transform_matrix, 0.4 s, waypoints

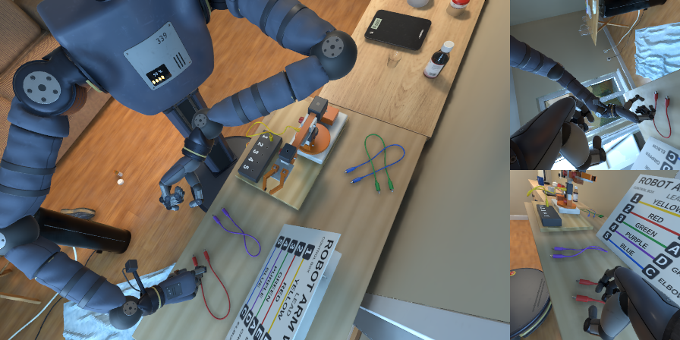R 444 -308 27, -33 18 -93, 48 88 0, 14, tips 17 26 106, 18 67 107, 6 43 74, -10 40 66, -22 39 59. L 378 -183 252, 79 -45 -42, 50 87 1, 15, tips 17 -26 106, 17 -68 107, 6 -43 74, -10 -40 66, -21 -39 60. Base. Camera 671 -63 869, -39 12 -91, 61 78 -16
right matrix: -0.811 0.484 -0.330 0.444 0.450 0.875 0.178 -0.308 0.375 -0.004 -0.927 0.027; gripper: 0.014; thumb: 0.017 0.026 0.106; index: 0.018 0.067 0.107; middle: 0.006 0.043 0.074; ring: -0.010 0.040 0.066; little: -0.022 0.039 0.059
left matrix: -0.364 0.497 0.787 0.378 0.216 0.868 -0.448 -0.183 -0.906 0.007 -0.423 0.252; gripper: 0.015; thumb: 0.017 -0.026 0.106; index: 0.017 -0.068 0.107; middle: 0.006 -0.043 0.074; ring: -0.010 -0.040 0.066; little: -0.021 -0.039 0.060
base: 0.000 0.000 0.000

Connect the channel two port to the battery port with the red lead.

right matrix: -0.811 0.484 -0.330 0.425 0.450 0.875 0.178 -0.303 0.374 -0.004 -0.927 0.003; little: -0.021 0.039 0.059
left matrix: -0.366 0.498 0.786 0.378 0.218 0.867 -0.448 -0.183 -0.905 0.007 -0.425 0.252; index: 0.017 -0.068 0.108; ring: -0.010 -0.041 0.065
